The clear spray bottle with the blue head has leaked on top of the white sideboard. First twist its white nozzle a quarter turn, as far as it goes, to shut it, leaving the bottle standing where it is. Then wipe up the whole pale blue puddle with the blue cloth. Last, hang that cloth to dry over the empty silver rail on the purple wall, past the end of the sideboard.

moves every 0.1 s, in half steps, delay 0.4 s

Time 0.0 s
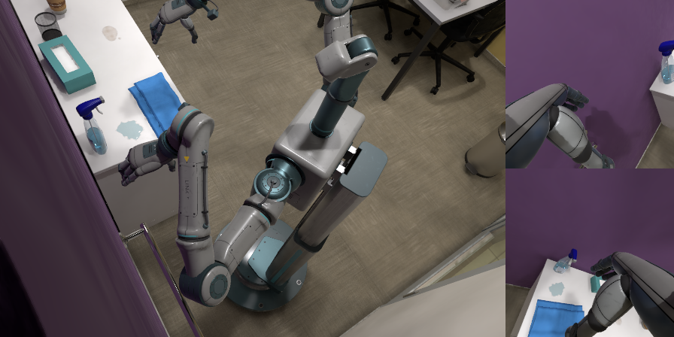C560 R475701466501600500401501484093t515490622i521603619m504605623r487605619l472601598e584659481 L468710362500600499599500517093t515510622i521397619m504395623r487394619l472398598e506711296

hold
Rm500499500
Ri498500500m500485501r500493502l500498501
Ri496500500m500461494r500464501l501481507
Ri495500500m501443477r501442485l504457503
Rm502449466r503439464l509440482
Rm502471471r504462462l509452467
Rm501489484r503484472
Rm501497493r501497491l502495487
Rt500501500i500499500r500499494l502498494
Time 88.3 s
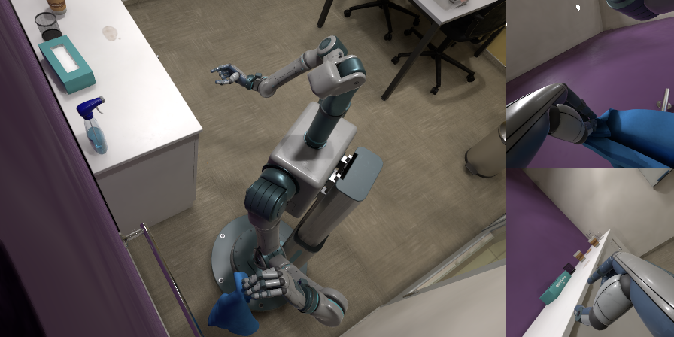C560 R510803528408506461460492591023t516519622i515576623m506536586r491531579l482532570e614738514 L532721296403517485523580445000t516451620i520438623m504437622r487442619l472439608e561800336

L459382522497528502500e470412403
L457384519498526504500e453410413
L453382514498526507500
L451386511498524511500
L442392516500524510500e430416452
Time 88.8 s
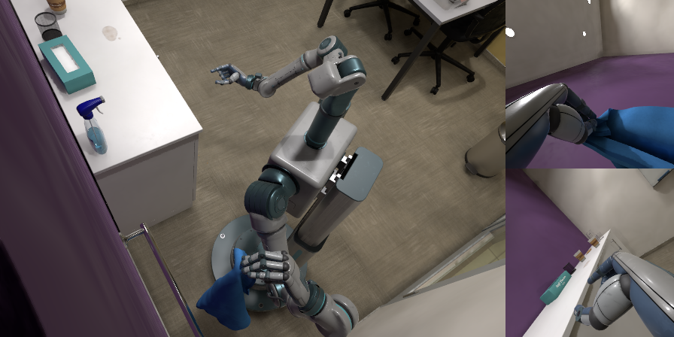C560 R510803528408506461460492591023t516519622i515576623m506536586r491531579l482532570e614738514 L527691300402517507509577437000t516451620i520438623m504437622r487442619l472439608e568780307

R500500500 L433400520503524508500e393420462
L438420521504520505500e385434478
L455442516504514505500e405450493
L478468507e446474500
hold
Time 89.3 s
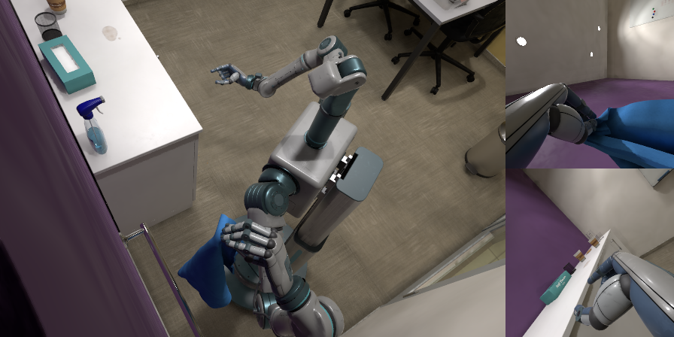C560 R510803528408506461460492591023t516519622i515576623m506536586r491531579l482532570e614738514 L512658306406514533488576436000t516451620i520438623m504437622r487442619l472439608e554755288

L504498499501500502500
hold
hold
hold
hold
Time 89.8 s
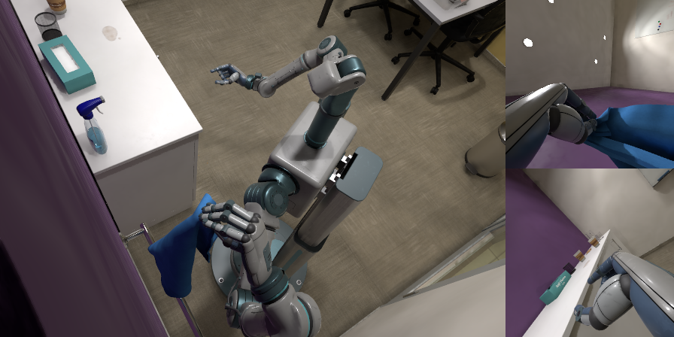C560 R510803528408506461460492591023t516519622i515576623m506536586r491531579l482532570e614738514 L504648310409511541481577439000t516451620i520438623m504437622r487442619l472439608e534744286

hold
L500500500
hold
hold
hold
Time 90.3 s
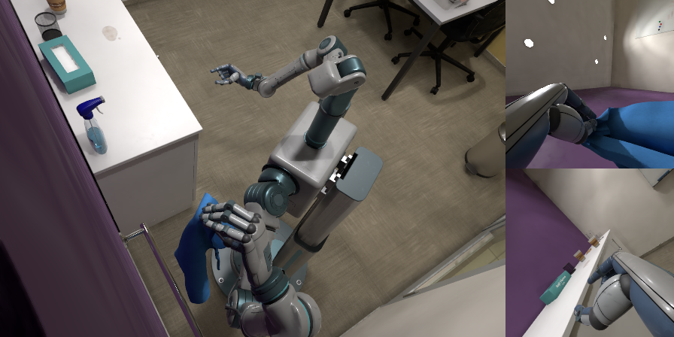C560 R510803528408506461460492591023t516519622i515576623m506536586r491531579l482532570e614738514 L504648310409511541481577439000t516451620i520438623m504437622r487442619l472439608e534744286

hold
hold
hold
hold
hold
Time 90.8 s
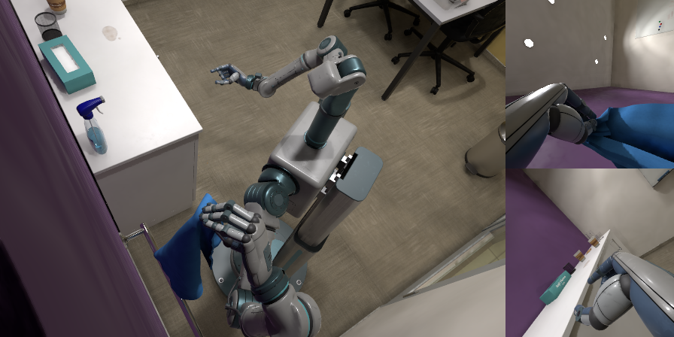C560 R510803528408506461460492591023t516519622i515576623m506536586r491531579l482532570e614738514 L504648310409511541481577439000t516451620i520438623m504437622r487442619l472439608e534744286

hold
hold
hold
hold
hold
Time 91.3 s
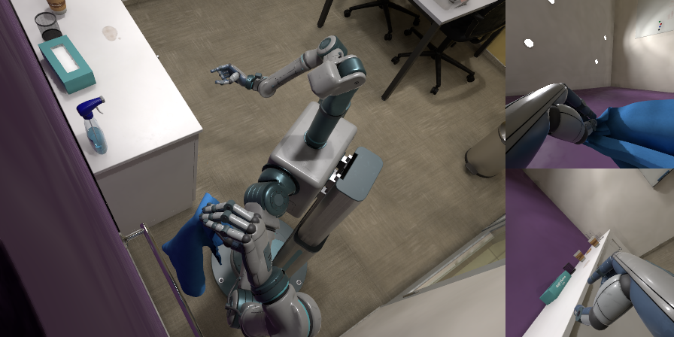C560 R510803528408506461460492591023t516519622i515576623m506536586r491531579l482532570e614738514 L504648310409511541481577439000t516451620i520438623m504437622r487442619l472439608e534744286

hold
hold
hold
hold
hold
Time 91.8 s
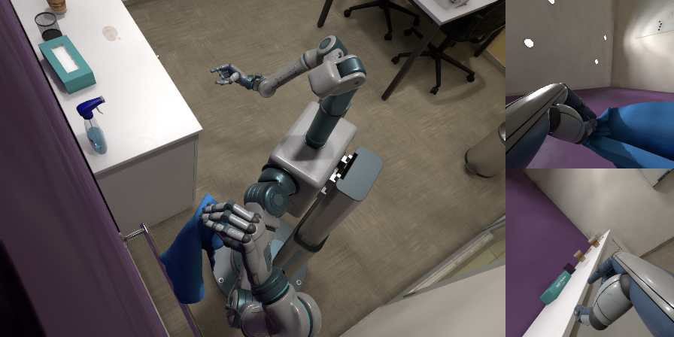C560 R510803528408506461460492591023t516519622i515576623m506536586r491531579l481532570e614738514 L504648310409511541481577439000t516451620i520438623m504437622r487442619l472439608e534744286

hold
hold
hold
hold
hold
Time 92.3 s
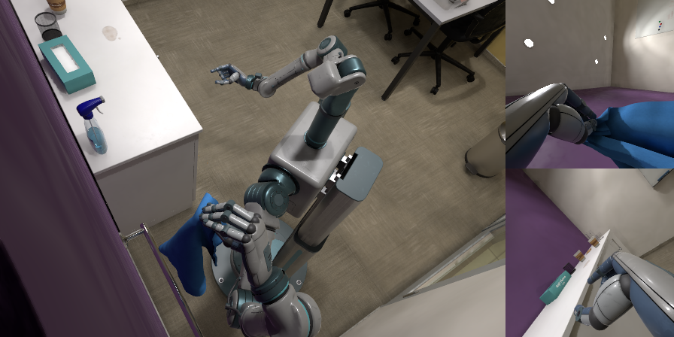C560 R510803528408506461460492591023t516519622i515576623m506536586r491531579l482532570e614738514 L504648310409511541481577439000t516451620i520438623m504437622r487442619l472439608e534744286

hold
hold
hold
hold
hold
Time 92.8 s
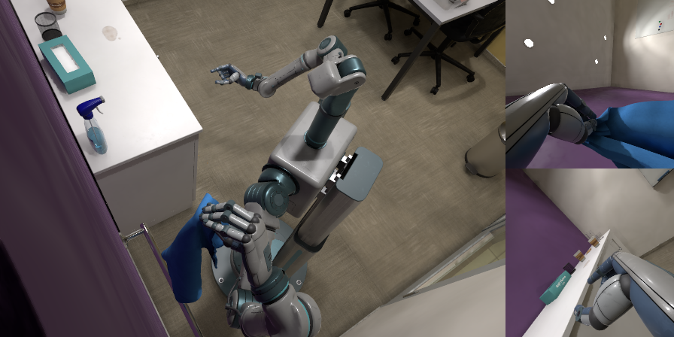C560 R510803528408506461460492591023t516519622i515576623m506536586r491531579l482532570e614738514 L504648310409511541481577439000t516451620i520438623m504437622r487442619l472439608e534744286

hold
hold
hold
hold
hold
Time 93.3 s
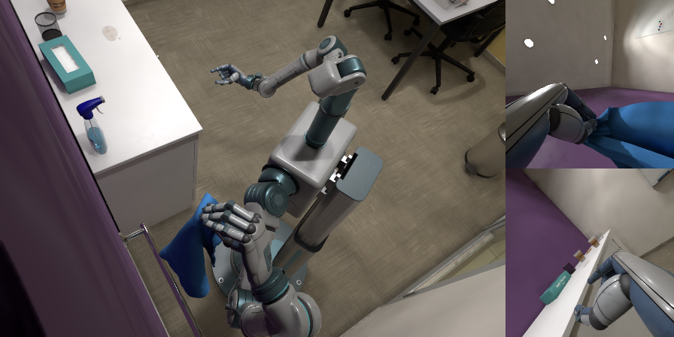C560 R510803528408506461460492591023t516519622i515576623m506536586r491531579l481532570e614738514 L504648310409511541481577439000t516451620i521438623m504437622r487442619l472439608e534744286

hold
hold
hold
hold
hold
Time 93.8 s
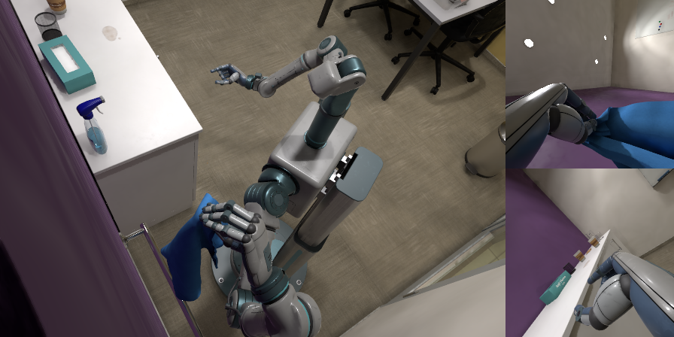C560 R510803528408506461460492591023t516519622i515576623m506536586r491531579l482532570e614738514 L504648310409511541481577439000t516451620i521438623m504437622r487442619l472439608e534744286

hold
hold
hold
hold
hold
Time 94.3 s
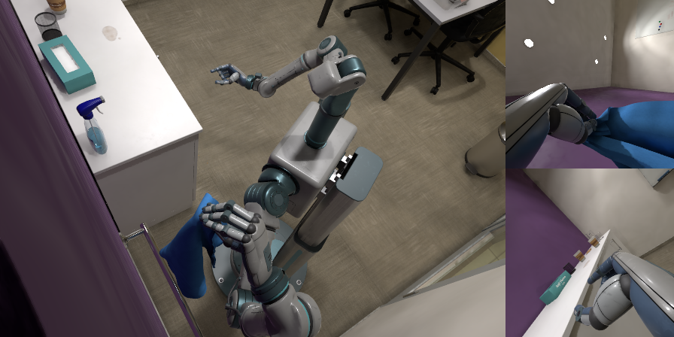C560 R510803528408506461460492591023t516519622i515576623m506536586r491531579l482532570e614738514 L504648310409511541481577439000t516451620i521438623m504437622r487442619l472439608e534744286

hold
hold
hold
hold
hold
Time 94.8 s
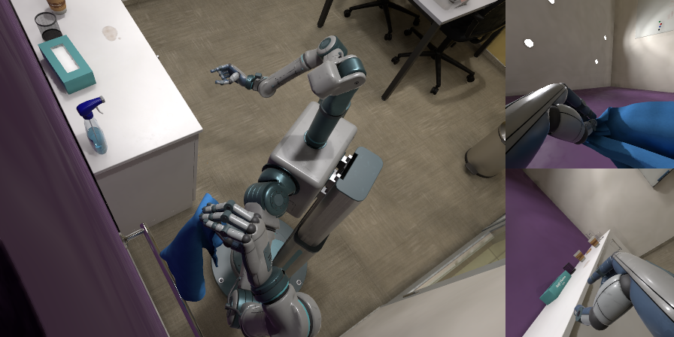C560 R510803528408506461460492591023t516519622i515576623m506536586r491531579l482532570e614738514 L504648310409511541481577439000t516451620i521438623m504437622r487442619l472439608e534744286

hold
hold
hold
hold
hold
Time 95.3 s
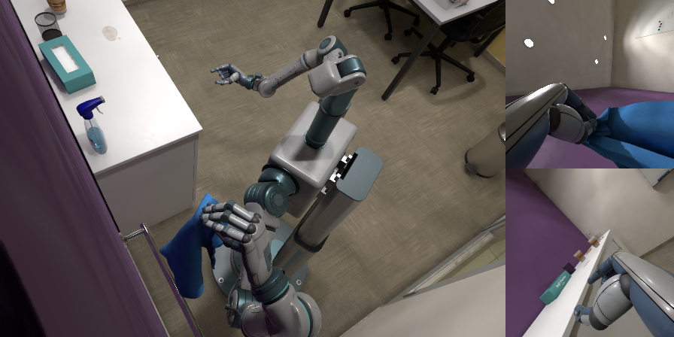C560 R510803528408506461460492591023t516519622i515576623m506536586r491531579l482532570e614738514 L504648310409511541481577439000t516451620i521438623m504437622r487442619l472439608e534744286

hold
hold
hold
hold
hold
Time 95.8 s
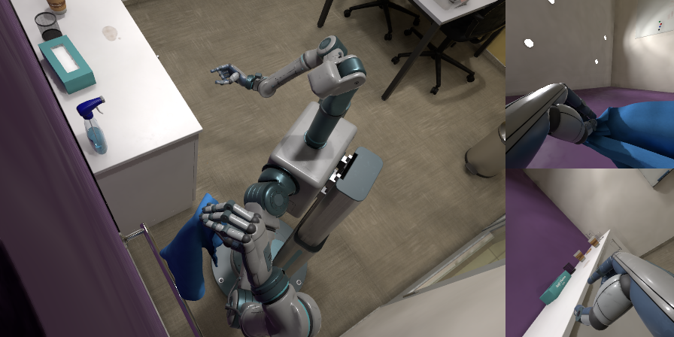C560 R510803528408506461460492591023t516519622i515576623m506536586r491531579l482532570e614738514 L504648310409511541481577439000t516451620i520438623m504437622r487442619l472439608e534744286

hold
hold
hold
hold
hold
